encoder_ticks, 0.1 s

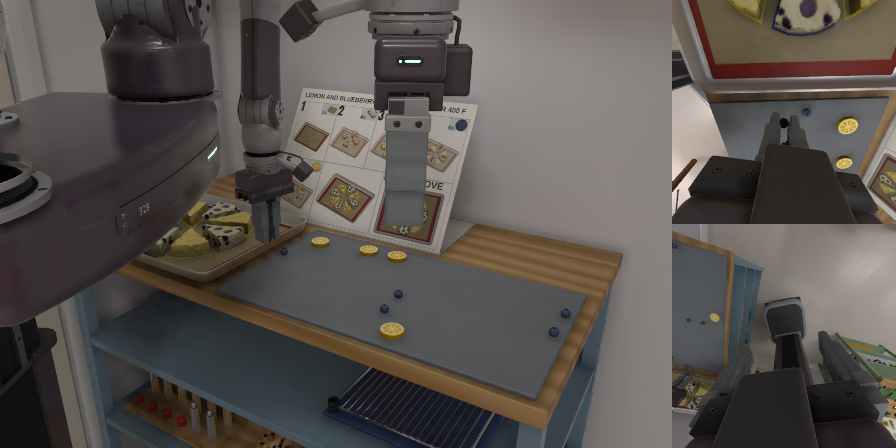R joints -28 6 27 109 0 38 28, 348 -33 325, 0 0 -100, 0 -100 0, 94. L joints 80 51 29 108 0 -7 60, 109 470 65, 0 -1 -100, 63 77 -1, 14. Torso joints 883. Base. Camera 342 -503 480, -10 92 -37, 99 11 -1
1727,2117,2350,3289,2048,2484,2369,94,2960,2623,2380,3273,2052,1967,2733,14,883,0,0,2048

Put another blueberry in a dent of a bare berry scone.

1727,2116,2351,3290,2048,2484,2368,94,2977,2623,2374,3266,2051,1979,2717,12,883,0,0,2048
